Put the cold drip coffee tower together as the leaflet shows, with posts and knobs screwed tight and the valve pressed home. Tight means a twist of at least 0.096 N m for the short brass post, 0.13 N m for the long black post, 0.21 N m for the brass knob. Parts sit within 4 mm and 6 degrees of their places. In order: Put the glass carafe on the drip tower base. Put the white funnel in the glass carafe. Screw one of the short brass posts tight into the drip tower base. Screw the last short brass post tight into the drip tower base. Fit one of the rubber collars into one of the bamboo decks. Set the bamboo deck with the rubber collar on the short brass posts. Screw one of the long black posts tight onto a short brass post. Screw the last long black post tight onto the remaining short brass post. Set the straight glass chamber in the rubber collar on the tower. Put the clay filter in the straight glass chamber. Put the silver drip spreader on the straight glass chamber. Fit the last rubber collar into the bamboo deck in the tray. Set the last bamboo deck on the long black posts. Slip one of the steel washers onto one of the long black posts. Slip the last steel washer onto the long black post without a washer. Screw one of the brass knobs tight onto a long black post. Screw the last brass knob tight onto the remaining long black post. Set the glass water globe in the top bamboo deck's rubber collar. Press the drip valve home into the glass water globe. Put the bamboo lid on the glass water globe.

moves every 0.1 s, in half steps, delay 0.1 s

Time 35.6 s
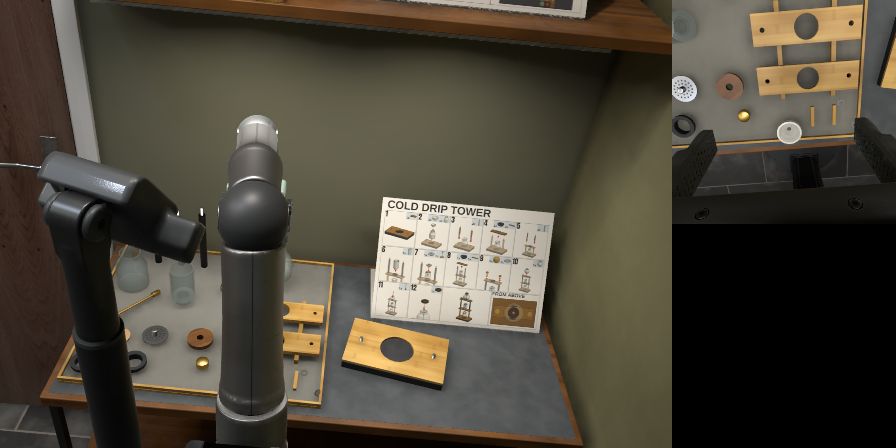C535 R478702521500600500600500496110e485626432

hold
E503490
E511465
E522432
E531401
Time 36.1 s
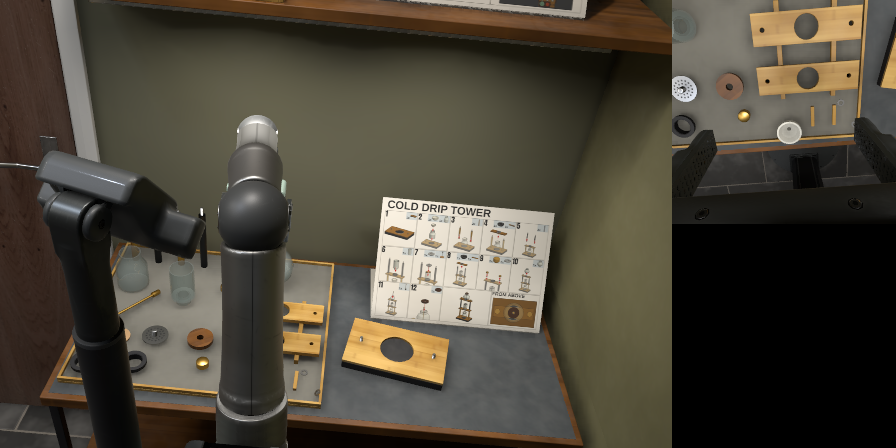C535 R478702521500600500600500496110e485626432

E537383
E537382
E532400
E521433
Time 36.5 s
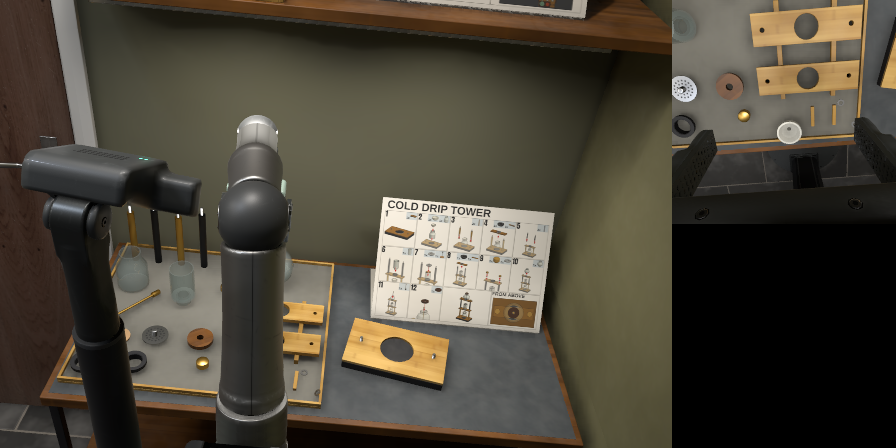C535 R478702521500600500600500496110e485626432

hold
hold
hold
hold
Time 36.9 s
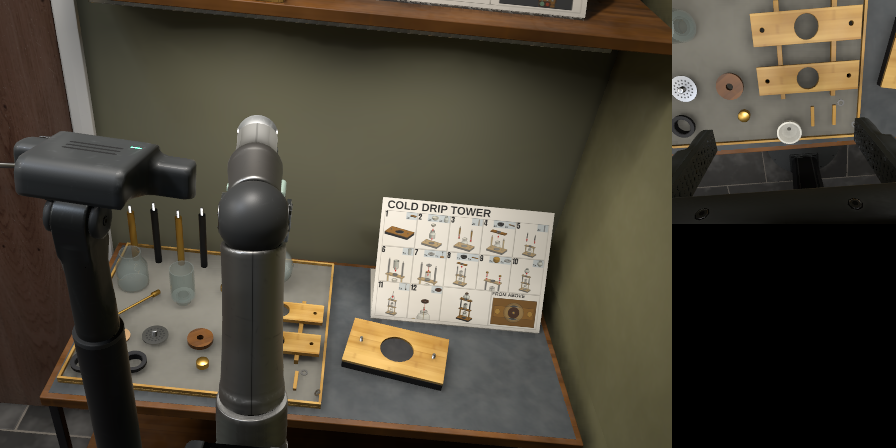C535 R478702521500600500600500496110e485626432

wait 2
R520502501504500499500
R543502504508500499500
R566502507514500500500
R582506511518500500500
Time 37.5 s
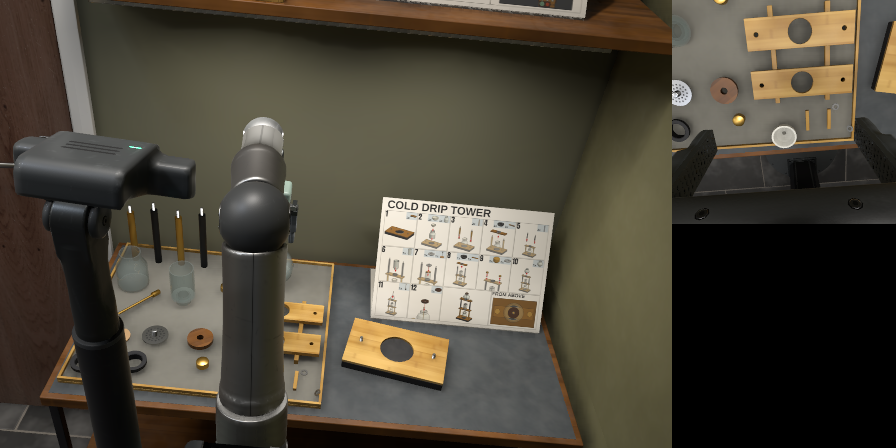C535 R482702521500600503600500496110e486625431

R590506512518500500500
R590506512518500500500
R590504510520500499500
R590502510520500497500
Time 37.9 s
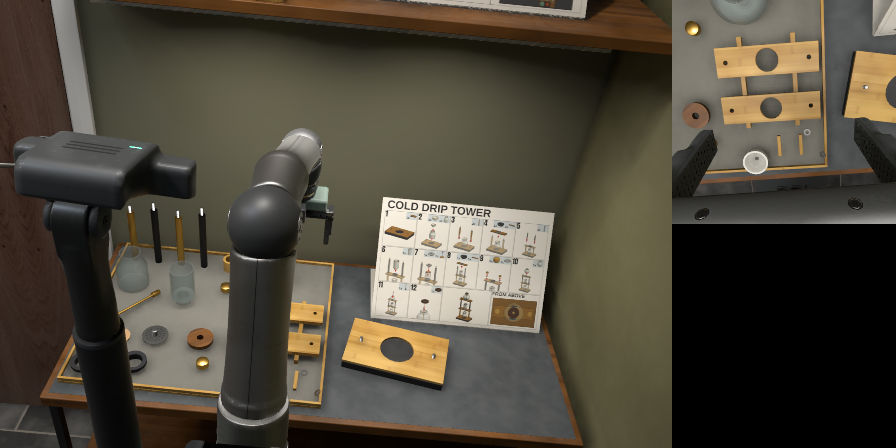C535 R501703524500599516600501496110e489624427

R590502510520500497500
R590504510520500499500
R592504510518500500500
R590504510518502500500
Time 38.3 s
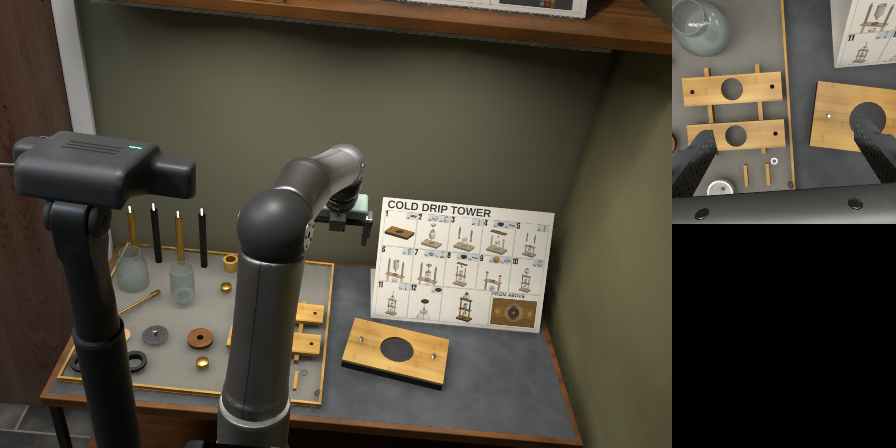C535 R521704526501595531600500496110e493624425

R590504512520502497500
R590504510520500497500
R590504510520500499500
R590504510520500499500
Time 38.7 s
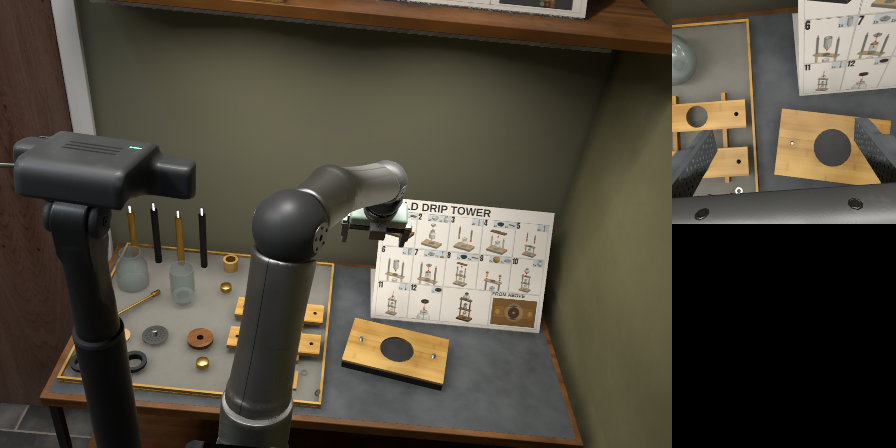C535 R539705528502591542600500496110e498625427

R588504508518500500500
R588504510518500500500
R590504510520500497500
R590504512520500497500
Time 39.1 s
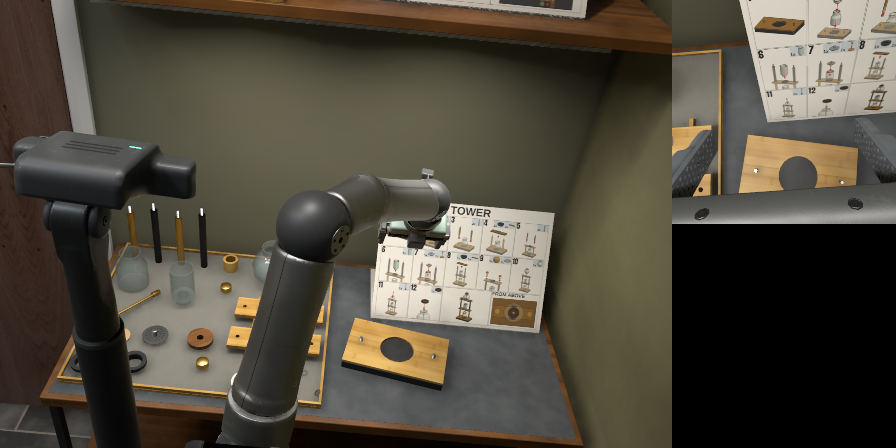C535 R559706531502584555600500496110e506627431

R590502512520500499500
R592502510520502499500
R590502508520502499500
R584502509518500500500
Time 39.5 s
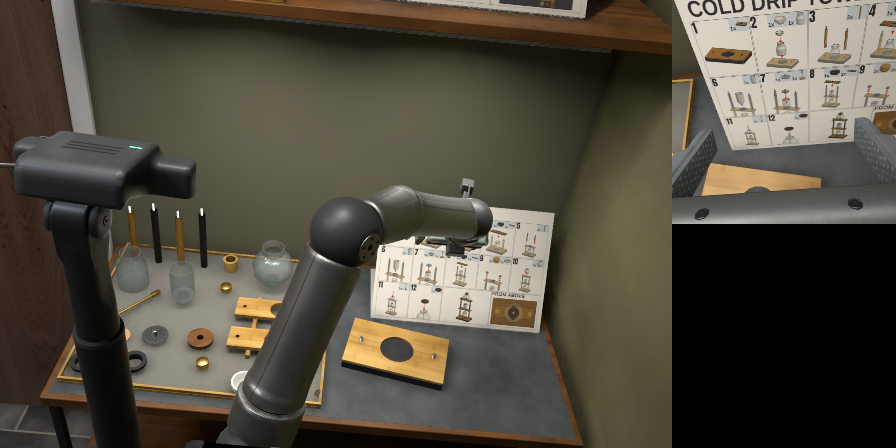C535 R581707533503574568600500496110e518632435

R570502509516500498500
R551500505512500498500
R525498503
hold
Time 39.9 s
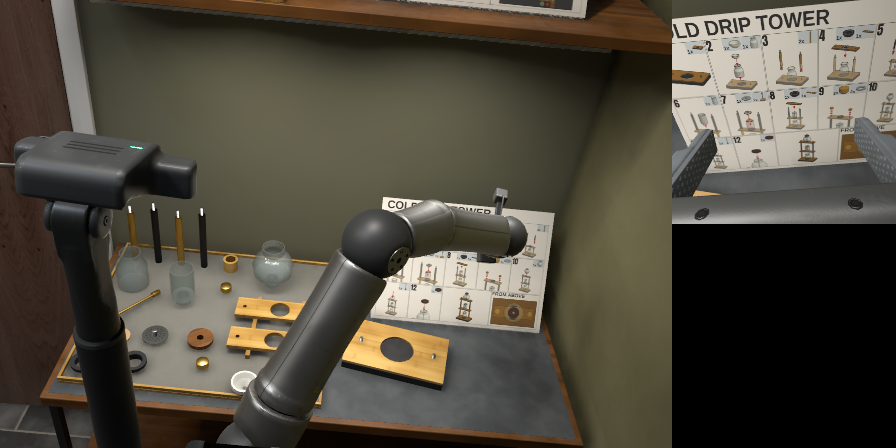C535 R597707535503565576600500496110e529637437

hold
hold
E500502
R500500500 E497518
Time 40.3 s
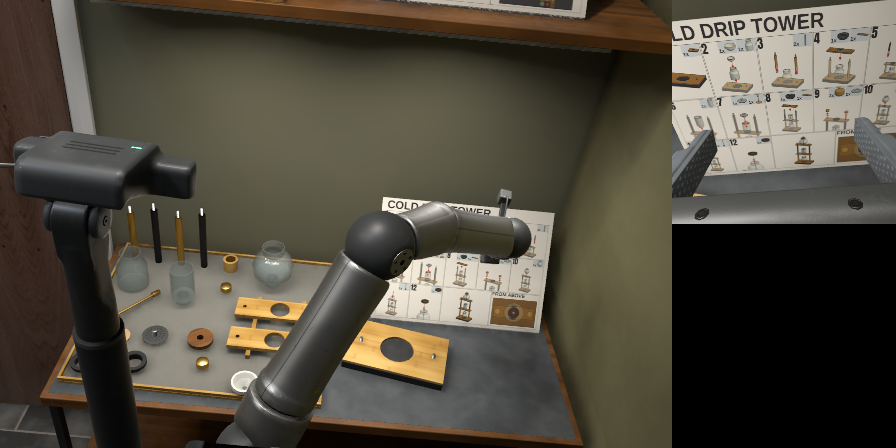C535 R598707535503565576600500496110e529638437

E492547
E486580
E481606
E480615
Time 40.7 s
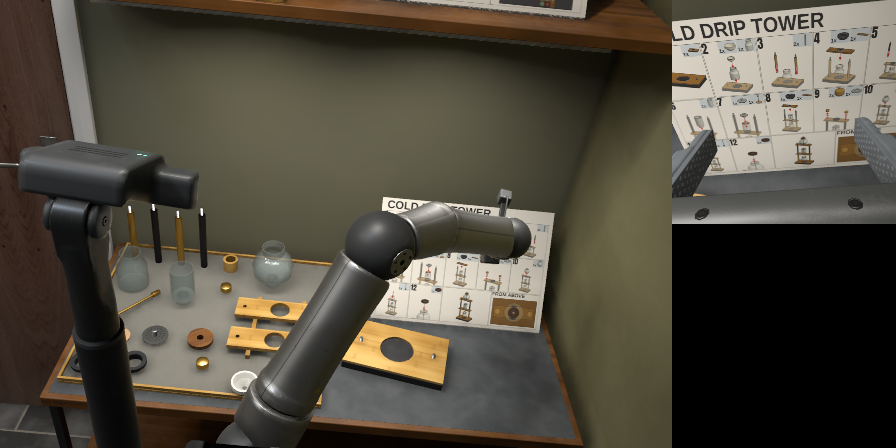C535 R598707535503565576600500496110e529638437

E481606
E486580
hold
hold
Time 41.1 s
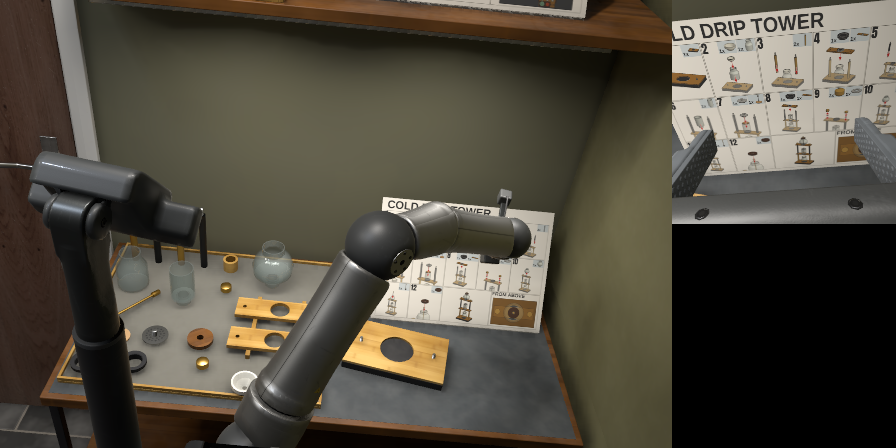C535 R598707535503565576600500496110e529638437

hold
hold
hold
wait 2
R498512499494502500500
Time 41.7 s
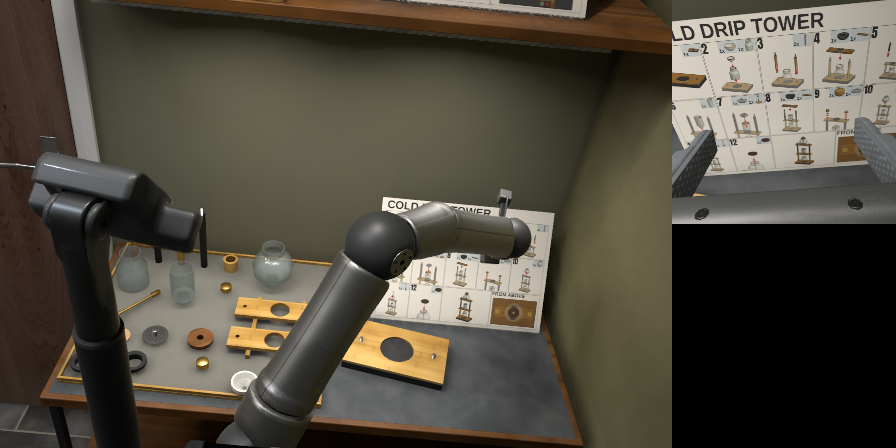C535 R598707535503565576600500496110e529638437

R497526495486502502500
R496542491478502502500
R495554489471502501500
R491558488468504502500
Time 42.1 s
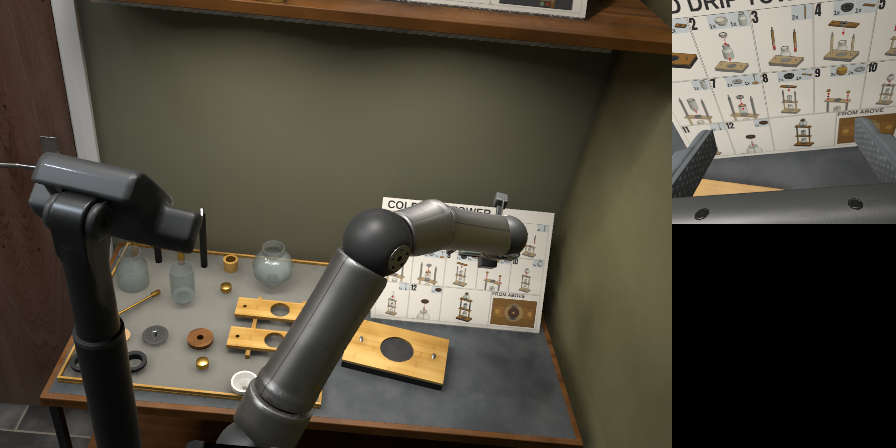C535 R597714533504574567600500494110e528638440

R492558486468504502500
R492556486468504502500
R492554486469504502500
R493544489476502502500
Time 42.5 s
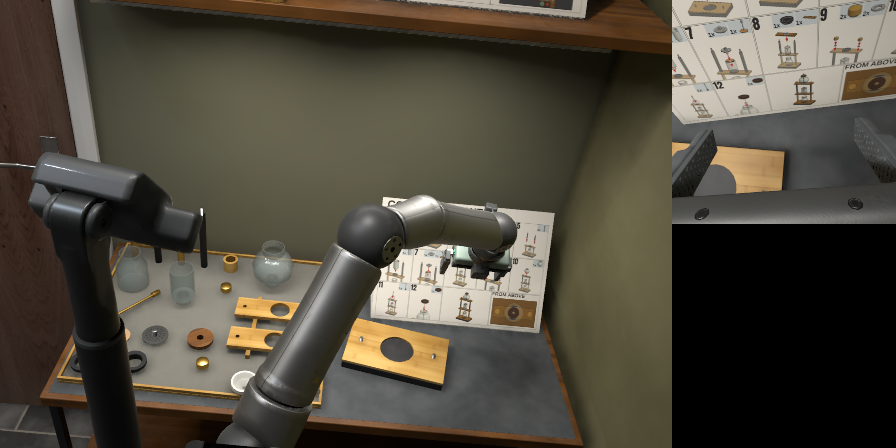C535 R595726530504588547600500491110e527642448

R496530493482502501500
R497516497
hold
R501500498498500501500
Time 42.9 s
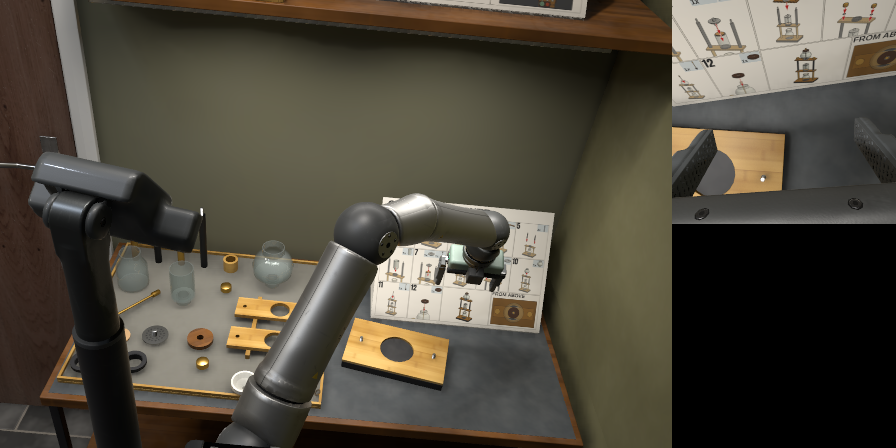C535 R594732529504593537600500490110e526645454

hold
hold
R483504490496498501500
R461508479490498501500
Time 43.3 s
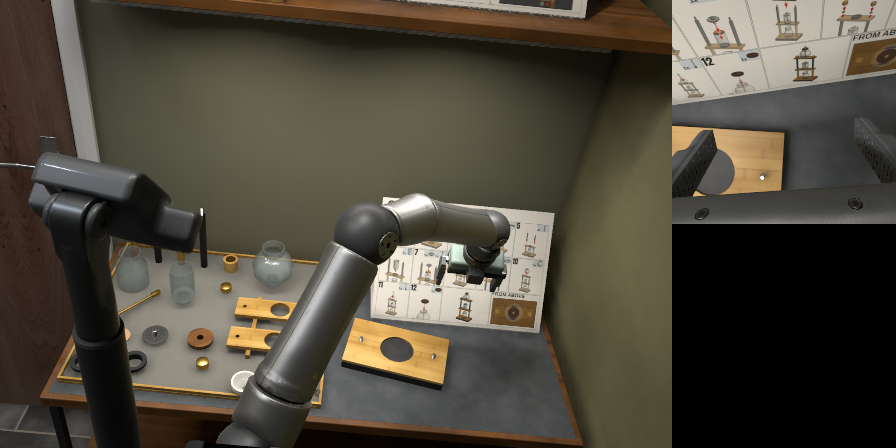C535 R594732529504593536600500490110e526646454

R438510469482498501500
R423512460478498502500
R419516457476496502500
R420516455474496503500e447482502
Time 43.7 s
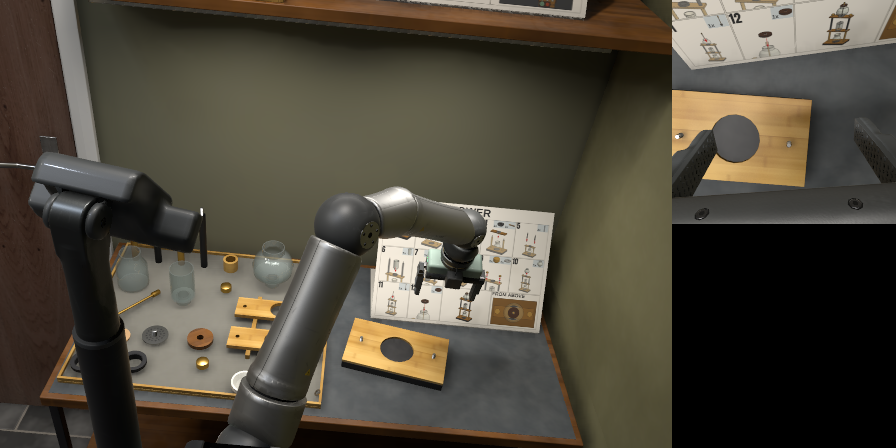C535 R580735521502597523600500492110e518641453

R418516455474496503500
R419514457474496503500
R437510463478498502500
R454506475484498502500
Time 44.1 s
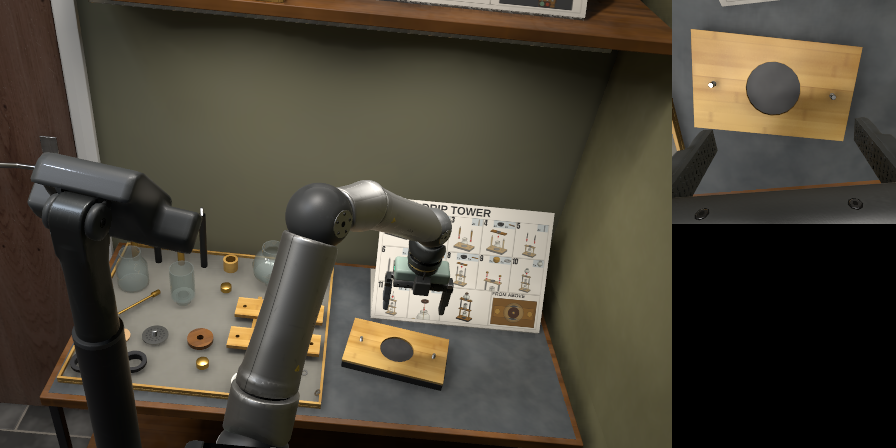C535 R562738512500600505600500495110e507637452

R474502486
hold
hold
hold
B500504500
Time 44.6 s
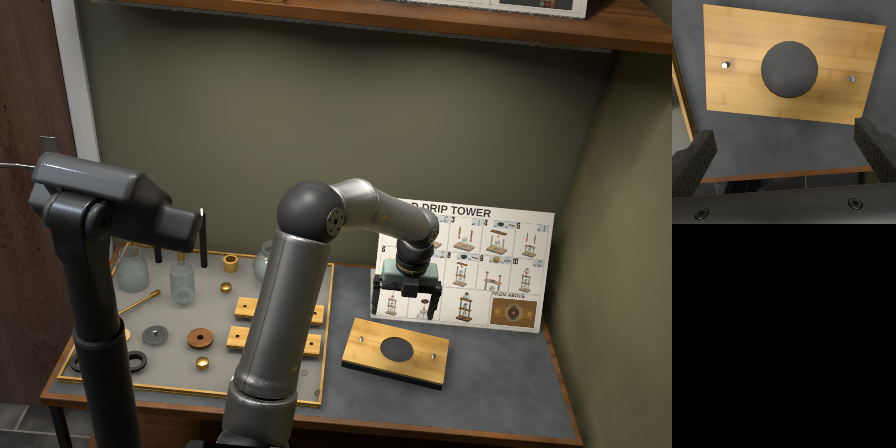C535 R558739509500600500600500496110e504636451

B500515500
R498500501499500498500 B500530500
B500544500
B500552500
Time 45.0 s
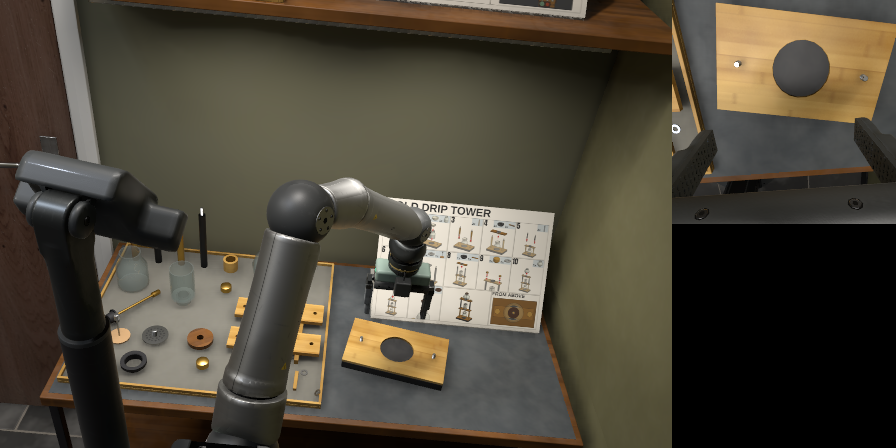C535 R552739509500600500600500496110e497636451

B500555500
B500551500
B500543500
B500530500
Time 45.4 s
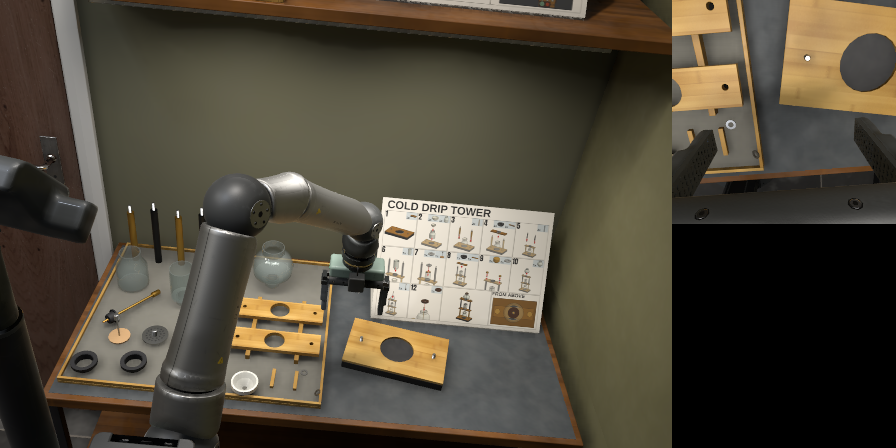C535 R528739511500600500600500496110e474636452

B500514500
hold
hold
hold
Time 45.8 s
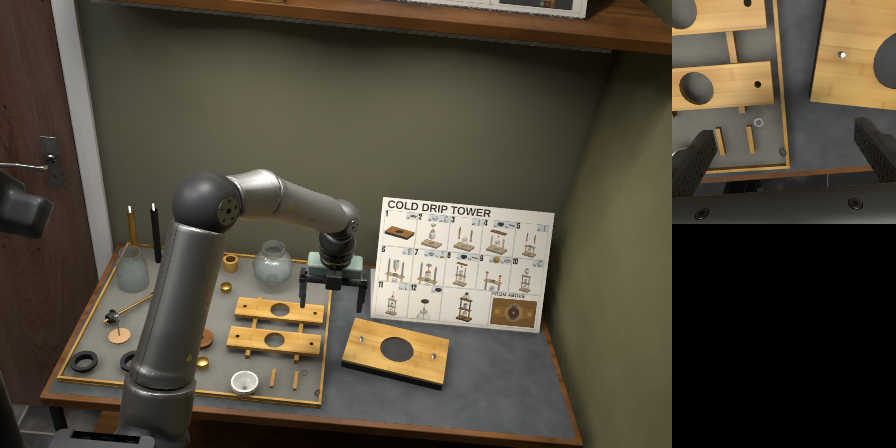C535 R520739511500600500600500496110e466636453

hold
hold
R482498509500498500500
R461494516500496500497
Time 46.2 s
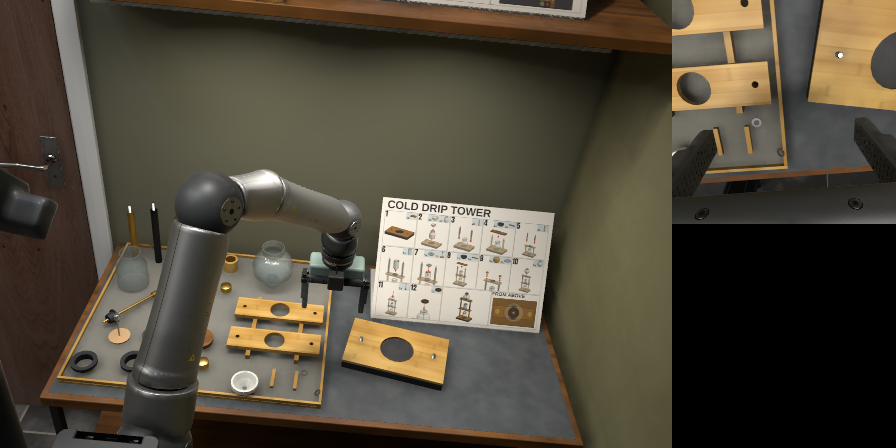C535 R520739511500600500600500496110e466636453

R439490526500494500500
R422488533500492500500
R413488537500492500500
R413488537500492500497
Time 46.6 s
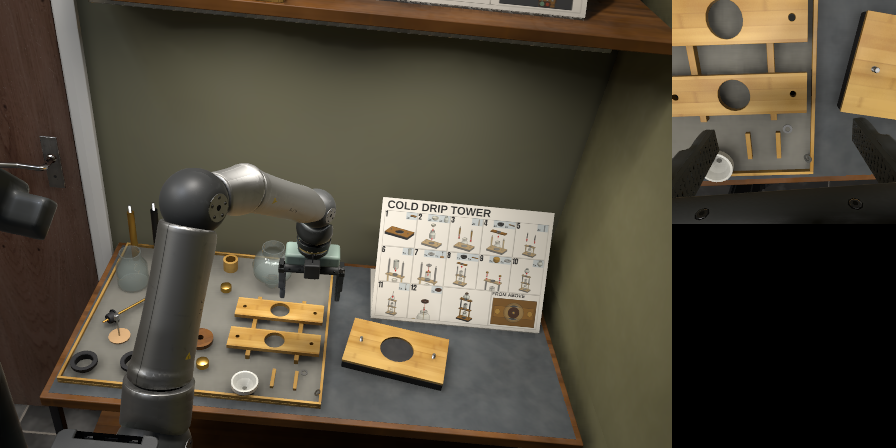C535 R505736517500600500600500501107e461634452

R415488537500492500500
R415488537500492500500
R415488537500492500500
R415490539501492502496
